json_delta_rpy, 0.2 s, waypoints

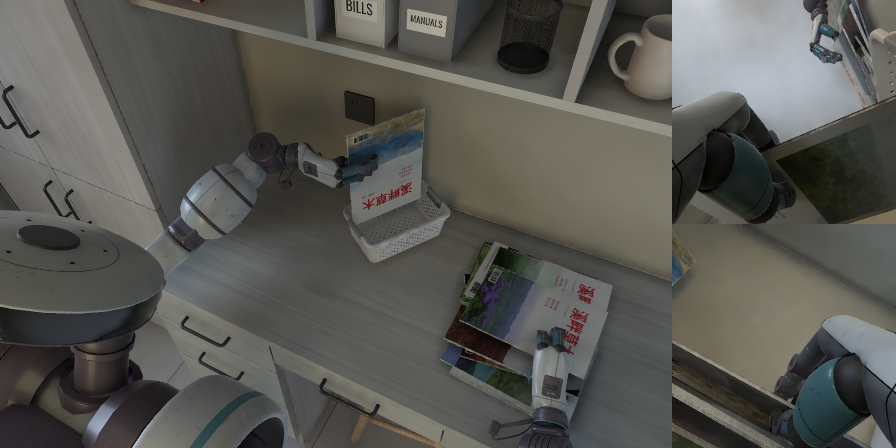R 703 -519 66, 88 15 -46, 45 9 89, 0, tips 22 44 152, 30 65 154, 6 65 153. L 876 -13 243, 75 -65 -9, 63 75 -21, 0, tips 19 -47 152, 30 -64 154, 5 -68 155. Camera -11 -457 1141, 56 35 -75, 48 -88 -5

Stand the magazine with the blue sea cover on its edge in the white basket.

{"right": {"position": {"x": -0.1, "y": -0.3, "z": -1.8}, "rotation": {"roll": -0.3, "pitch": 1.2, "yaw": -0.1}, "thumb": {"thumb_x": 2.5, "thumb_y": 21.4, "thumb_z": -7.9}, "index": {"index_x": -1.5, "index_y": -19.3, "index_z": -9.7}, "middle": {"middle_x": 0.9, "middle_y": -5.9, "middle_z": -2.3}}, "left": {"position": {"x": 3.8, "y": 4.8, "z": -24.0}, "rotation": {"roll": -0.7, "pitch": 0.4, "yaw": 0.2}, "thumb": {"thumb_x": 6.0, "thumb_y": -24.0, "thumb_z": -9.0}, "index": {"index_x": -1.0, "index_y": 15.8, "index_z": -7.0}, "middle": {"middle_x": 1.1, "middle_y": 8.8, "middle_z": -4.3}}}
